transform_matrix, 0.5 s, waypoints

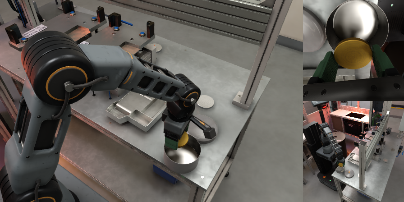R 440 -163 94, -1 0 -100, -99 -11 1, 69. Camera 0 -375 750, 57 40 -72, 57 -82 0
matrix: 0.109 -0.994 -0.014 0.440 -0.994 -0.109 -0.001 -0.163 0.000 0.014 -1.000 0.094; gripper: 0.069

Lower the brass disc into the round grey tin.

matrix: 0.110 -0.994 -0.013 0.431 -0.994 -0.110 -0.001 -0.187 0.000 0.014 -1.000 0.088; gripper: 0.059
